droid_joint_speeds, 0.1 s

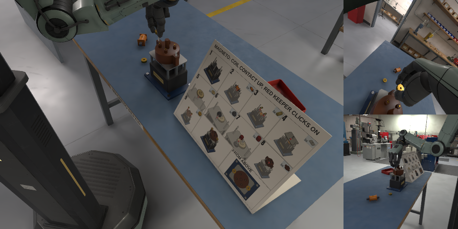R joints 68 14 96 40 -113 -87, 345 -345 208, 0 1 -100, 82 57 1, 16, tips 19 40 148, 31 73 149, 8 78 150, -14 52 67. Torso joints 830. Base. Camera -461 -545 738, 63 12 -77, 17 -99 -2

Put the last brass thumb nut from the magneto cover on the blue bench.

[-0.26, -0.12, 0.17, -0.07, 0.44, 0.57, 0.99, 0.000, 0.000, 0.000, 0.000, 0.000, 0.000, 0.000, 0.000, 0.000, 0.000, 0.000, 0.000, 0.000, 0.000, 0.000, 0.00]
